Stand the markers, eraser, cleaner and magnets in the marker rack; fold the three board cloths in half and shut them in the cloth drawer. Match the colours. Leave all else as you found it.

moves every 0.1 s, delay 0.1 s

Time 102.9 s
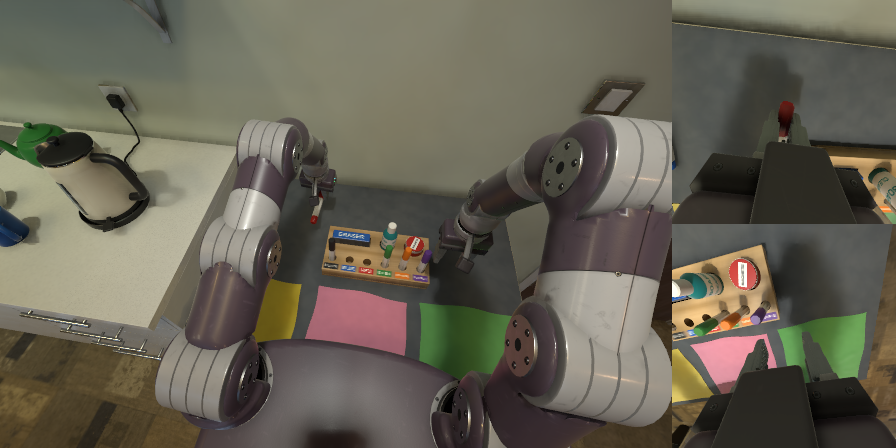C554 R566661339499600503598501483050e559546297 L488681407507596526597500476018e473581343 E510555

L507460483515501496500
L509465484515502496500
L510471484515502496500
L511476485515503496500
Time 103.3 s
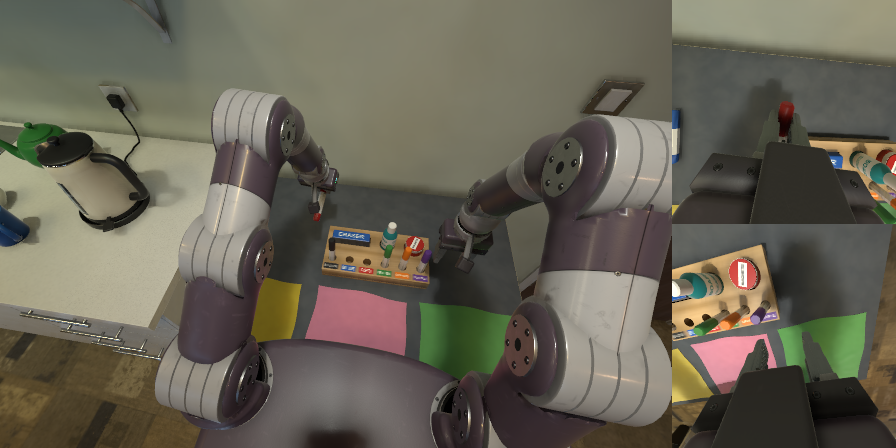C554 R566661339499600503598501483050e559546297 L491665400513587547597500475018e473562332 E510555

L512480485515504495500
L513482484515504495500
L512482484515503495500
L512481484515503495500
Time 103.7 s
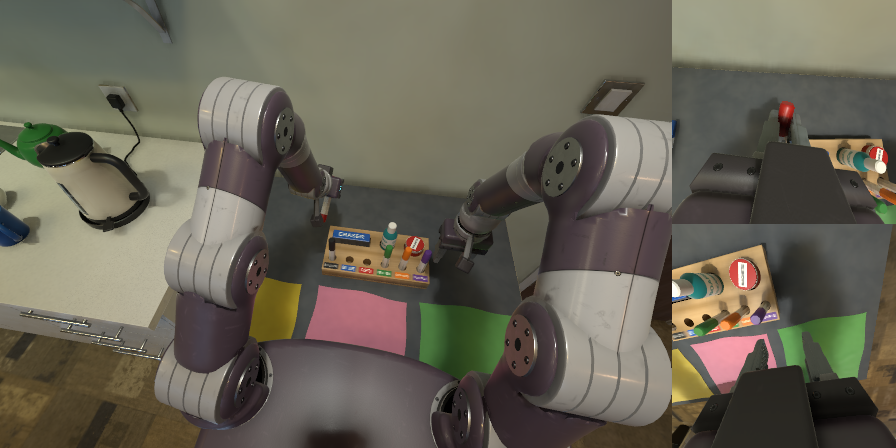C554 R566661339499600503598501483050e559546297 L496657394520573565595500470018e474554324 E510555

L511481484515504495500
L511481483516504494500
L510481483516504494500
L510481483515504494500
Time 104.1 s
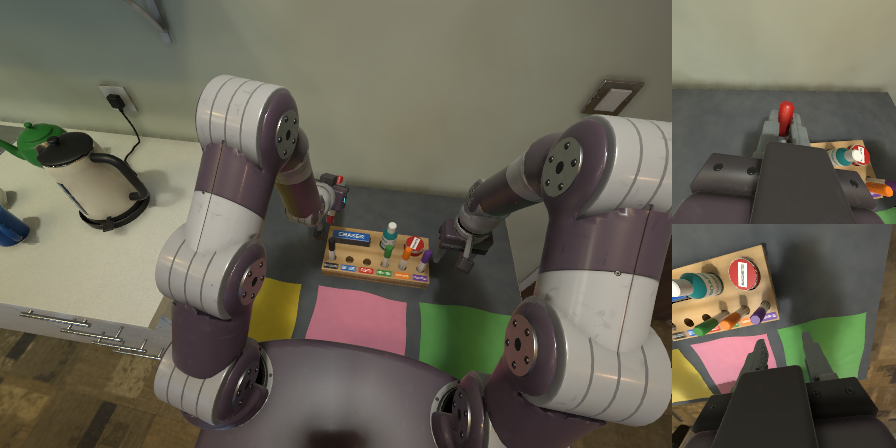C554 R566661339499600504598501483050e559546297 L501649387529555578594500465018e476551320 E510555

L510480483515504493500
L510481483515503493500
L510482482515503493500
L515486480515501494500
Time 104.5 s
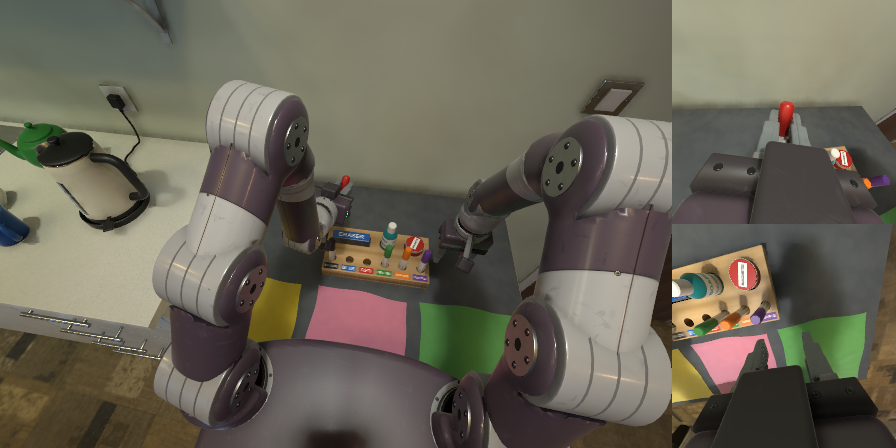C554 R566661339499600504598501483050e559547297 L505640380537534586592499461018e478552319 E510555

L520490476515499494500
L525495471515497494500
L527499466514496494500
L524503467513496495500
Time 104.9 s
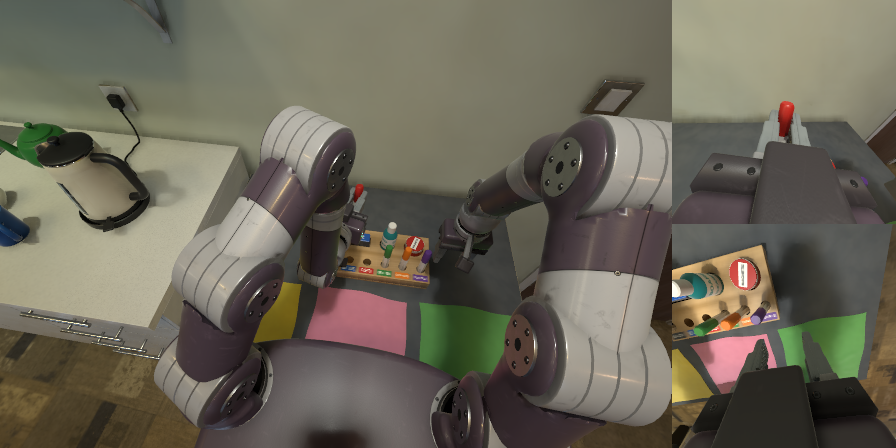C554 R566661339499600504598501483050e559547297 L514637369537512592593500462018e491560318 E510555

L520508471511496496500
L513519480508497497500
L506529488505498498500
L501535495
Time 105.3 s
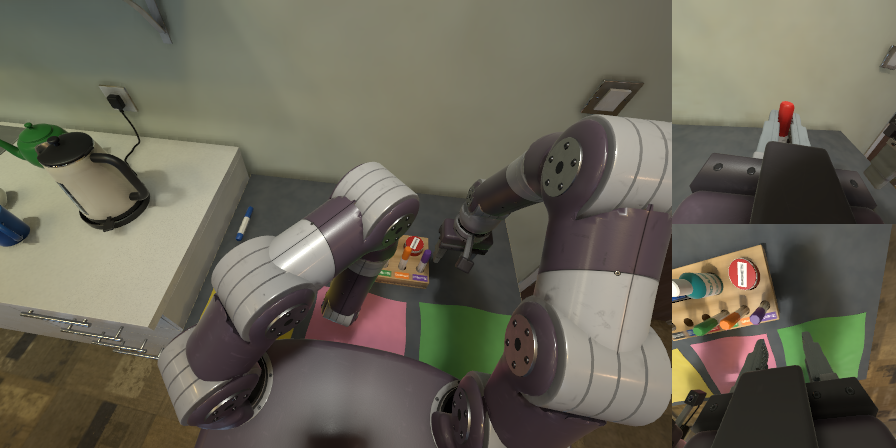C554 R566661339499600504598501483050e558547298 L521642359533497594594500467018e510574311 E510555

L499537498
L498535499
L498531498
L499524498
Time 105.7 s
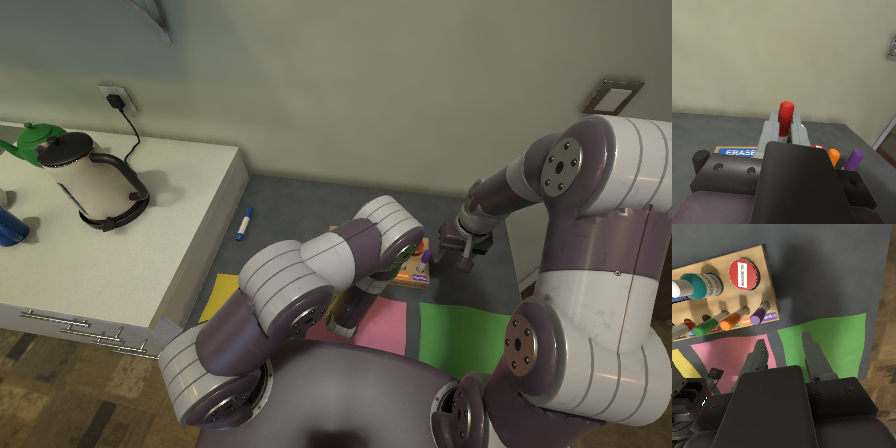C554 R566661339499600504598501483050e559547297 L521658358532496595595500468018e516592312 E510555

L500517499
L499511499
L499507499
hold
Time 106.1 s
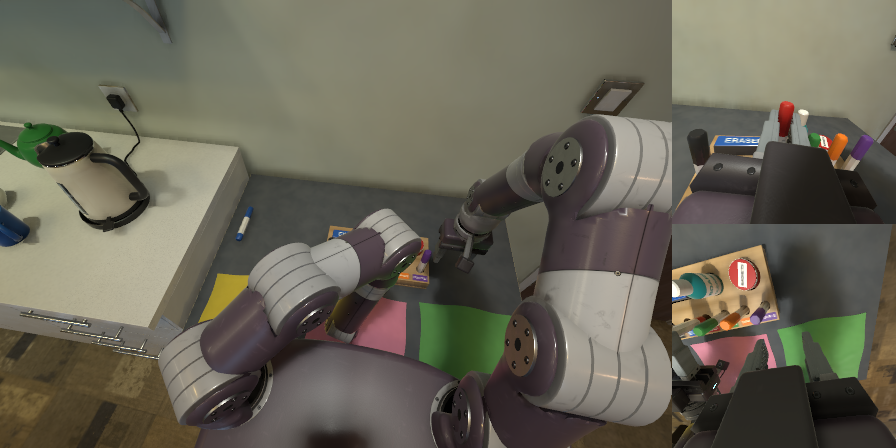C554 R566661339499600504598501483050e559546297 L521665358533496594595500467018e518601313 E510555

hold
hold
hold
L499500499
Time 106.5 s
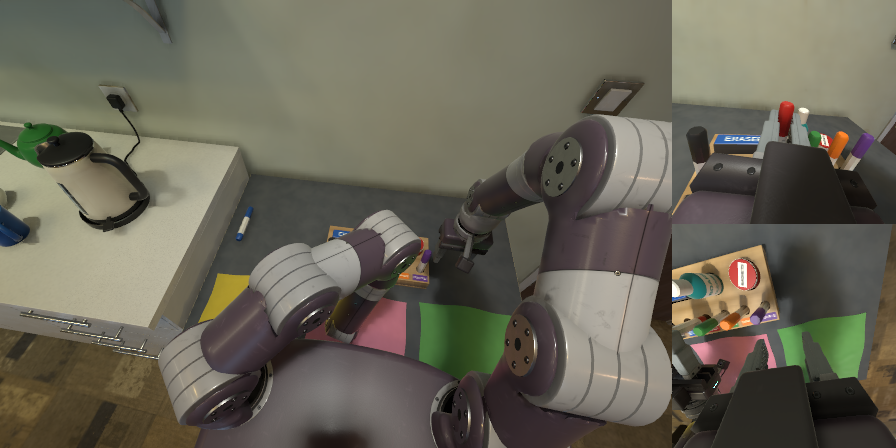C554 R566661339499600504598501483050e559547297 L522665358533497594595500467018e518601313 E510555

L499502498
L500503498
L500504498
L499505498
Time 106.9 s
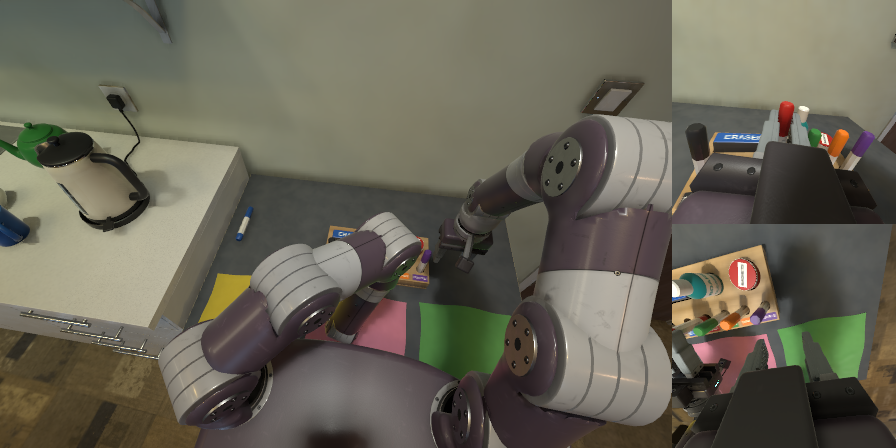C554 R566661339499600504598501483050e559547297 L522666357533496594595500467018e518603313 E510555

L499505499
L500505499
L500505499
L499505499
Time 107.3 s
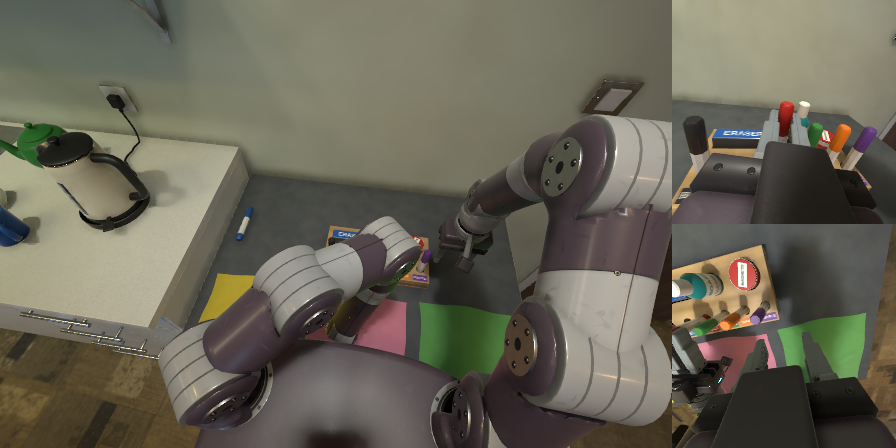C554 R566661339499600504598501483050e559547297 L522669357533496594595500467018e518605312 E510555

L499505499
L499505499
L499505499
L499503500
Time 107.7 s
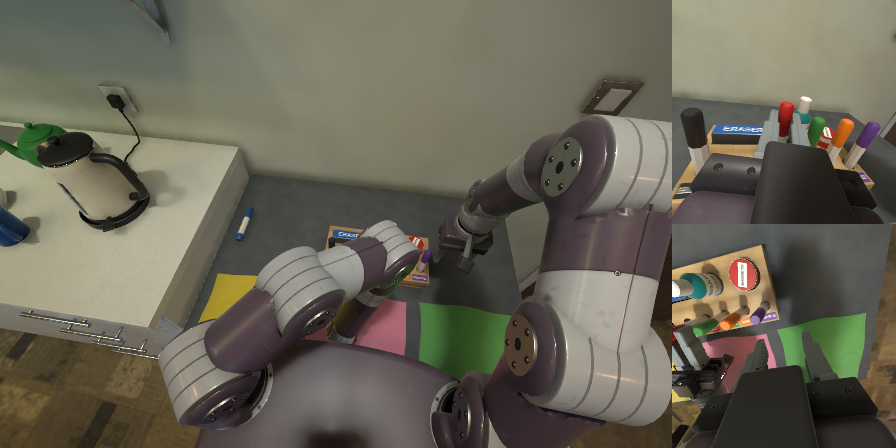C554 R566661339499600504598501483050e559547297 L522671357533496594595500467018e518608312 E510555

L499502500
hold
hold
hold
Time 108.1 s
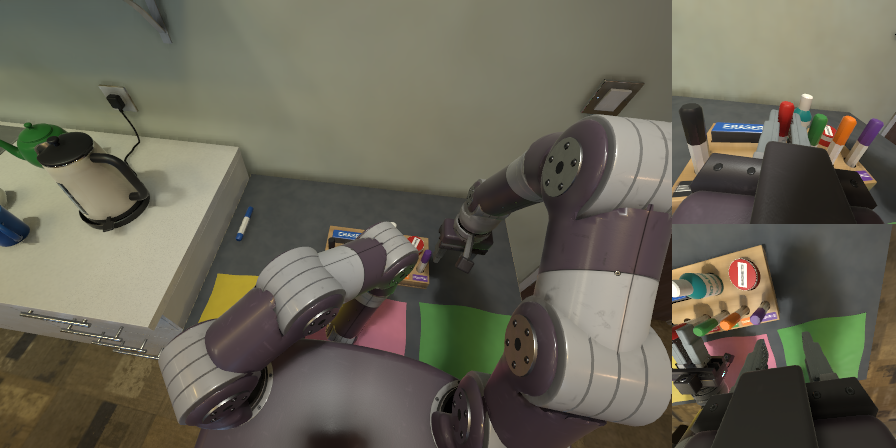C554 R566661339499600504598501483050e559547297 L522672357533497594595500467018e518609313 E510555

L499499499500500500515
hold
hold
hold
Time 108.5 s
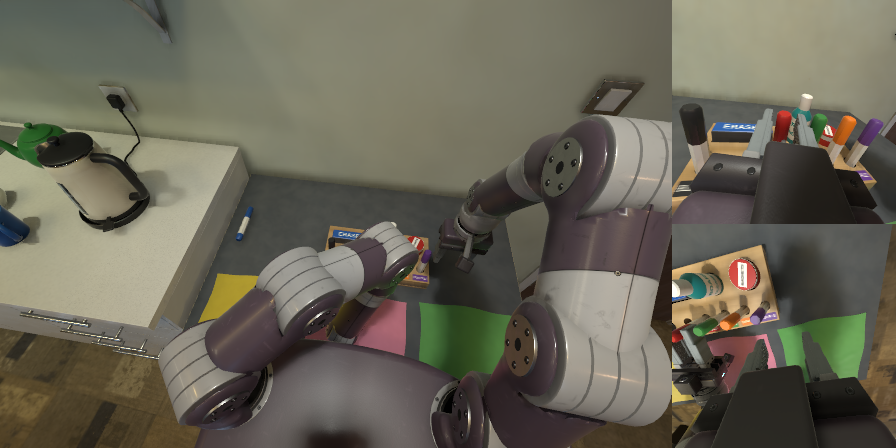C554 R566661339499600504598501483050e559547297 L522672357533497594595500467033e518609313 E510555

hold
hold
L499497499
L499493498
